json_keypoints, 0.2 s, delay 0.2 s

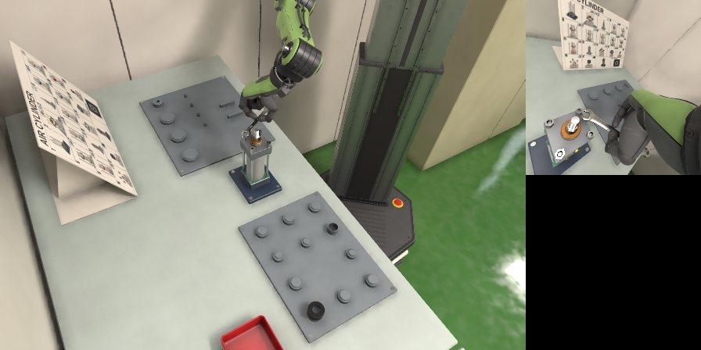R 322 -396 153, 7 6 -100, -35 -94 -8, 0, tips 18 35 107, 19 55 108, 7 45 65, -10 42 58. Base. Camera 1099 -286 881, -63 -7 -77, -15 99 3
{"arm": {"points": [313.2, -403.0, 272.9, 325.1, -386.8, 154.2, 318.1, -405.8, 152.6], "thumb": [17.7, 34.7, 107.2], "index": [19.0, 55.4, 108.0], "middle": [6.7, 44.7, 64.5], "ring": [-9.8, 42.0, 57.6]}, "base": [0.0, 0.0, 0.000]}

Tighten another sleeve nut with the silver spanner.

{"arm": {"points": [309.0, -408.9, 278.7, 315.3, -394.2, 159.4, 310.9, -413.7, 158.4], "thumb": [17.7, 38.6, 105.2], "index": [18.9, 52.1, 106.1], "middle": [6.7, 44.8, 64.5], "ring": [-9.7, 41.2, 58.2]}, "base": [0.1, 0.0, 0.000]}
